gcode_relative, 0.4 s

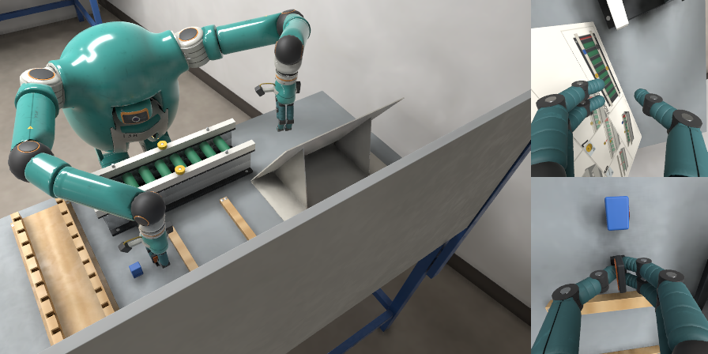R 614 -150 28, -10 -1 -99, -99 -1 10, 3, tips 0 -10 144, 12 9 146, -12 10 146. L 476 319 184, 0 0 -100, -92 40 0, 36, tips 0 27 146, 12 -26 146, -12 -26 146. Base. Camera 1206 -263 984, -53 39 -75, 55 84 5

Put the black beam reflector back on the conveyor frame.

T1 G91 G1 X-11.3 Y0.0 Z44.1 A0.0 B0.0 C0.0 S0.0
T2 G91 G1 X0.0 Y0.0 Z0.0 A0.0 B0.0 C0.0 S36.5
